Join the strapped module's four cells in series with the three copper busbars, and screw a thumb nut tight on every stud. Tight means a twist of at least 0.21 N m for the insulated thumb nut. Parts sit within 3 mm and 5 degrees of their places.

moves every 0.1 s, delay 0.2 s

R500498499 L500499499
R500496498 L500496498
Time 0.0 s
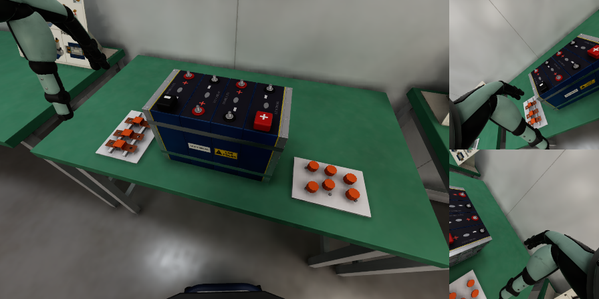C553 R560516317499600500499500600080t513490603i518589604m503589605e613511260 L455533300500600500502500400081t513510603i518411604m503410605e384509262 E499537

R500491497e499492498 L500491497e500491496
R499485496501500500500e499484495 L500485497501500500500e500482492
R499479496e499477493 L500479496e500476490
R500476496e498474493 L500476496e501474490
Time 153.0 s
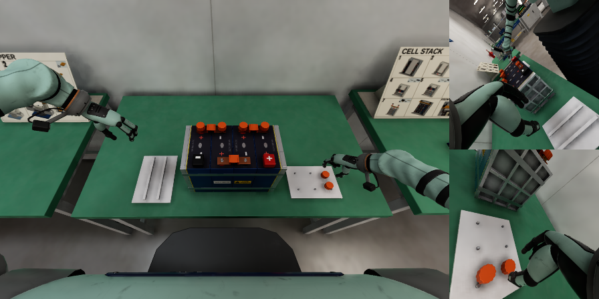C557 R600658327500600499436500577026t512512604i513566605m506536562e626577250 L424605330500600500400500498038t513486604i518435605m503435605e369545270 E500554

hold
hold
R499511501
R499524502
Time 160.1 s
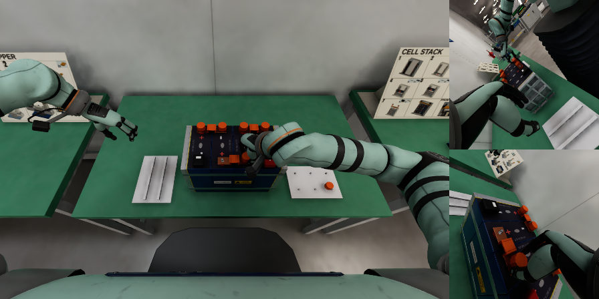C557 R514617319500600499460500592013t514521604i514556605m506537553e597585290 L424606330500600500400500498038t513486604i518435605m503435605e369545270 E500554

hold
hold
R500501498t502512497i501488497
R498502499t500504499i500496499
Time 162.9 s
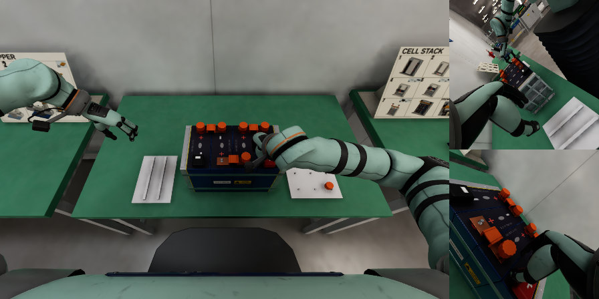C557 R520617322499600499483500599017t513518604i513559605m505536562e597586289 L424605330500600500400500498038t513486604i518435605m503435605e368545270 E500554

R473496472t511503501i500501500
R493496468t516512501e493506499
R520498478t505505500
R538499492t501501500
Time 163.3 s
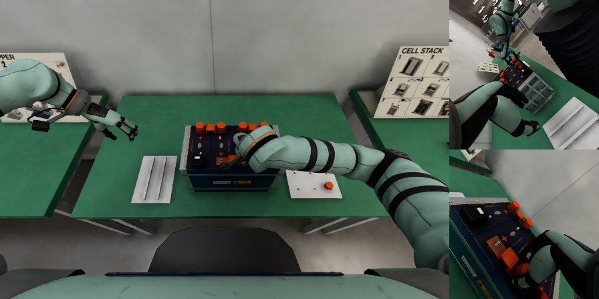C557 R507617318499600499483501598021t509514604i513560605m505536562e584590294 L424605330500600500400500498038t513486604i518435605m503435605e368545269 E500554

R538500509i501490499
R529501523i498482499
R505499527i500487499
R479499523i500498500
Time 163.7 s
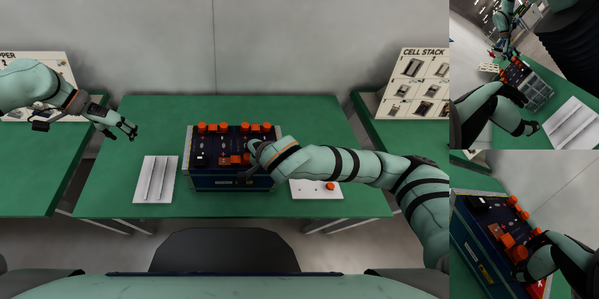C557 R519617315499600500483500598021t513519604i513569606m505536562e598587288 L425606330501600499400501498038t513486604i518435605m503435605e370545269 E500554

R463499506i500502500
R460499487i499503500
R473499474t512505501
R493498471t517513501
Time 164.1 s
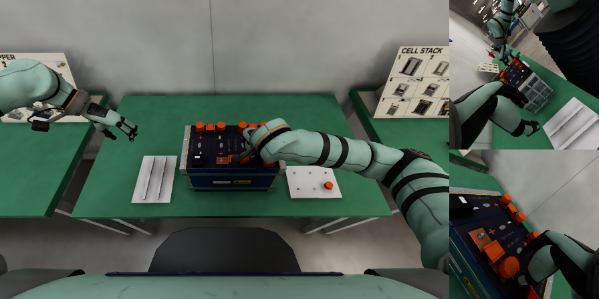C557 R513617324500600499483501599021t500514603i513559605m505536562e590587293 L424605330500600500400500498038t513486604i518435605m503435605e368545270 E500554

R520498479t506505500
R538498491t501501500
R539499508i501492500
R529500522t499499500i499484499
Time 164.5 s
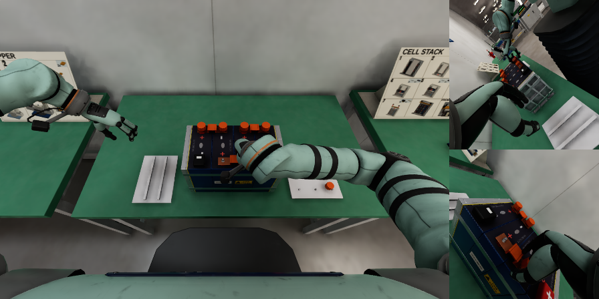C557 R511617314500600500483500599020t513519604i512567605m505536562e590590292 L425606330501600500400501498038t513486604i518435605m503435605e370545269 E500554

R504499524e499491507
R478500520i500498500e477499518
R464500505i500501500
R463499488i500502500
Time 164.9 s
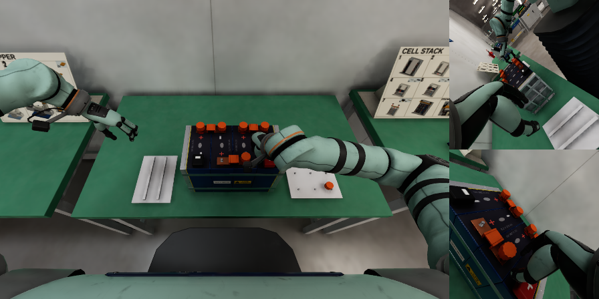C557 R519617322499600499483501599016t513518604i513559605m505536562e596585290 L424605330500600500400500498038t513486604i518435605m503435605e368545270 E500554

R476498474t513506501
R496497470t515513501
R521498479t504505500
R538500492t500501500
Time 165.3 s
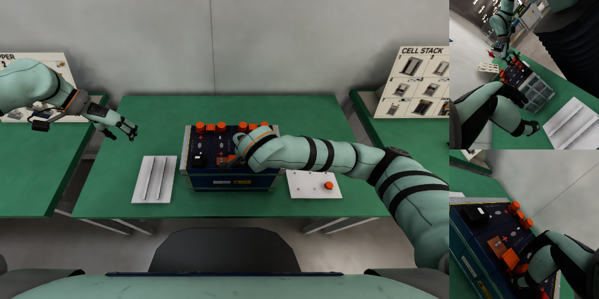C557 R507617318500600499483501598021t510514604i513560605m505536562e585589295 L424605330500600500400500498038t513486604i518435605m503435605e369545269 E500554

R537500508i500491500
R528500521i499483499
R503499525t499499500i499489499
R478499521i499498500
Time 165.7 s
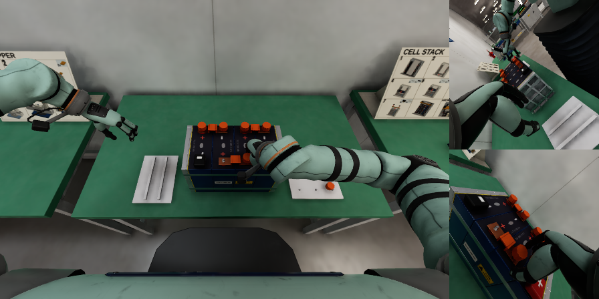C557 R519617315499600500483500598020t513519604i513568606m505536562e598587288 L425606330500600500400500498038t513486604i518435605m503435605e370545269 E500554

R463499505i499502500
R461498488
R475498475t513506501
R496498471t515513500
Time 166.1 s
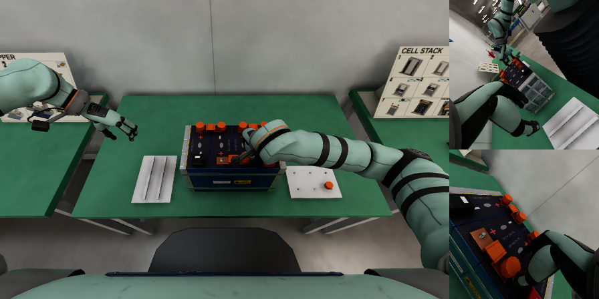C557 R513618324500600499483501599022t500512603i513559605m505536562e590587293 L424605330500600500400500498038t513486604i518435605m503435605e368545270 E500554

R521498478t504504500e521498489
R539499490t500501500
R540498508i501491500
R530497522t499499500i499483499
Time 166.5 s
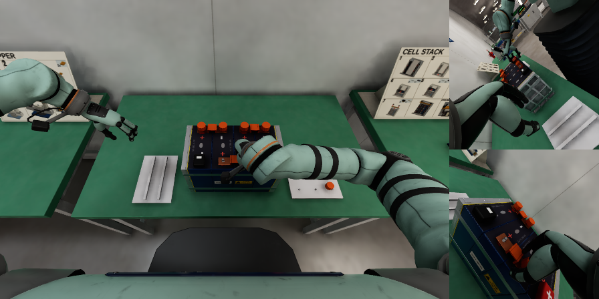C557 R511617314500600500483500599020t515519604i512568606m505536562e590589292 L425606330501600500400501498038t513486604i518435605m503435605e370545269 E500554

R504497525i500489499
R478498521i500498500
R463499505
R461501488i500502500
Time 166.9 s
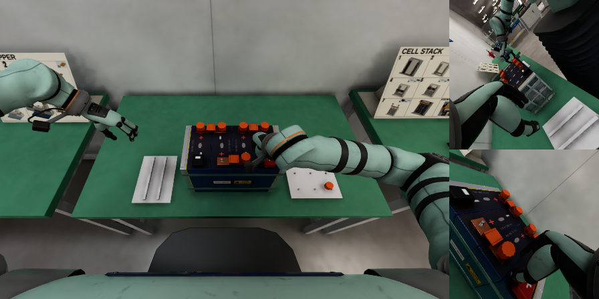C557 R520617322499600499483501599016t513518604i513559605m505536562e597584290 L424605330500600500400500498038t513486604i518435605m503435605e368545270 E500554

R475500474t512505501
R496499471t515512501
R521499477t504505500
R538500489t500501500
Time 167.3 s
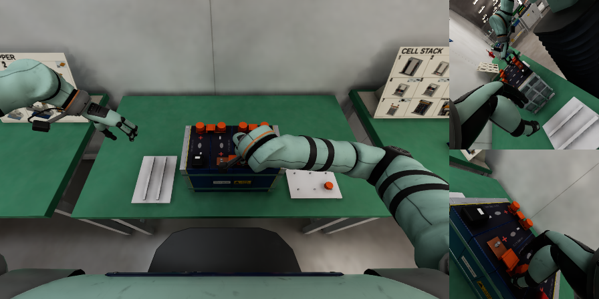C557 R507617319500600499483501598021t510514604i513560605m505536562e585588295 L424606330500600500400500498038t513486604i518435605m503435605e369545269 E500554

R536500507i500490500
R529499520i497482499
R516498516i499486499
Ri500497500
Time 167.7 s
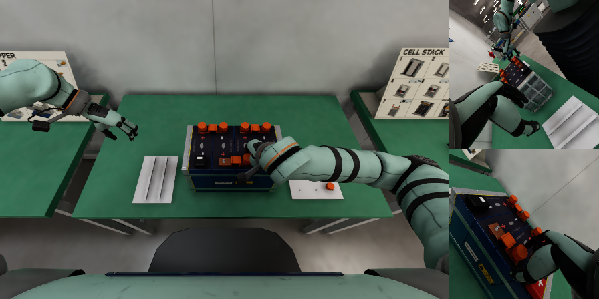C557 R519617315499600500483500598022t513519604i513570606m505536562e598587288 L425606330501600499400501498038t513486604i518435605m503435605e370545269 E500554

Ri500502500
R499499500
R498499501
R489499509
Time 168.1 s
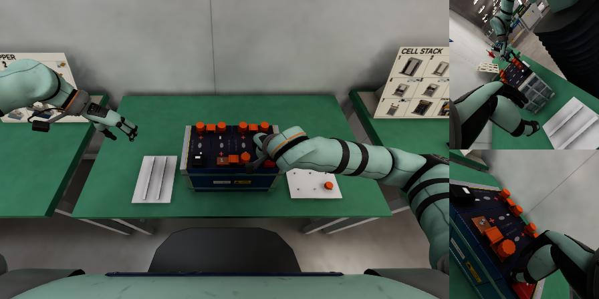C557 R522617320499600499483501599017t513518604i513559605m505536562e599585288 L424606330500600500400500498038t513486604i518435605m503435605e369545270 E500554

R477499515
R467498504e467504519
R464497487
R475498474t513507501
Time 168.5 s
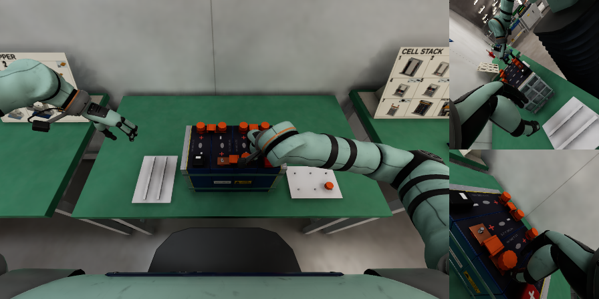C557 R516617324500600499483501599019t511516604i513561605m505536562e594585292 L424605330500600500400500498038t513486604i518435605m503435605e369545270 E500554

R494498470t514513500
R520499479t504504500
R538499493t500501500i500496500
R539499509t498499500i500491499
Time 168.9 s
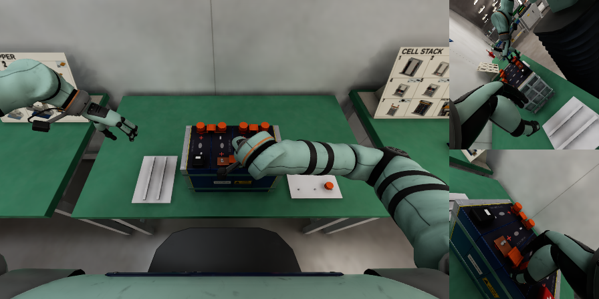C557 R508617315500600500483500599020t513518604i513564605m505536562e586589294 L424606330500600500400500498038t513486604i518435605m503435605e369545269 E500554

R529500522i499484499
R503500526t499499500i500489499
R478500522i500498500
R463499507i500502500
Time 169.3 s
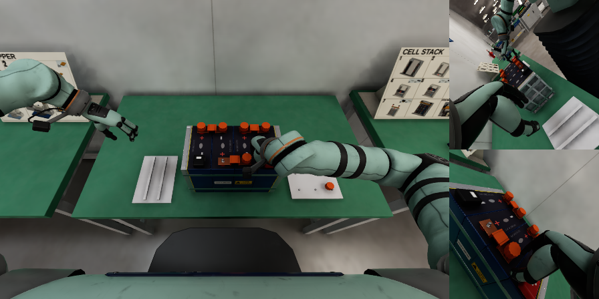C557 R521617319499600499483500599017t513519604i513561605m505536562e599585288 L424605330500600500400500498038t513486604i518435605m503435605e369545269 E500554

R461497490
R475497475t513505501
R494496470t521514502e495505499
R520498478i499500500
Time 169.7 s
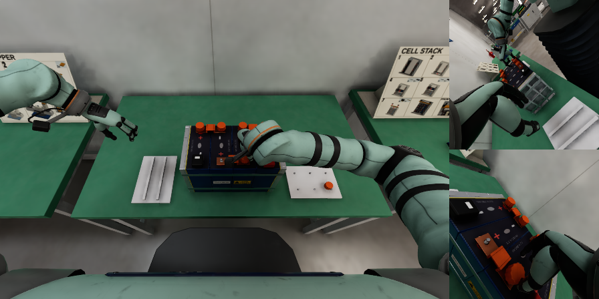C557 R509618322500600499482501598029t495506602i513560605m505536562e586587295 L424605330500600500400500498038t513486604i518435605m503435605e368545269 E500554

R539500491t502502500
R539500508i500494500
R530500521t498499500i499486499
R503499525
